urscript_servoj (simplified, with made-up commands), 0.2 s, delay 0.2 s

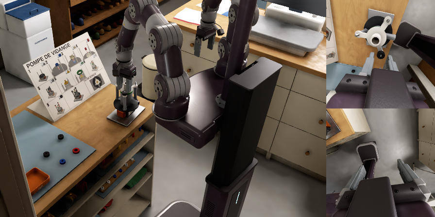R joints 28 -7 30 125 0 33 -28, 278 -307 310, 0 0 -100, 0 -100 0, 94. L joints -18 23 40 88 0 29 -59, 425 73 195, 0 0 -100, -97 -23 0, 38. Torso joints 889. Base. Camera -576 998 1159, 50 -61 -62, -74 -67 6
right: servoj([0.4956, -0.1305, 0.5205, 2.1825, 0.0007, 0.5704, -0.4962])
right: rq_move(0)
left: servoj([-0.3058, 0.4027, 0.6977, 1.5366, 0.0035, 0.5010, -1.0329])
left: rq_move(153)
set_torso([0.889])
set_base([0.000, 0.000, 0.0000])

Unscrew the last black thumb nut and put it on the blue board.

left: servoj([-0.3079, 0.4497, 0.7190, 1.5170, 0.0028, 0.4567, -1.2464])
set_base([0.000, 0.000, -0.0005])
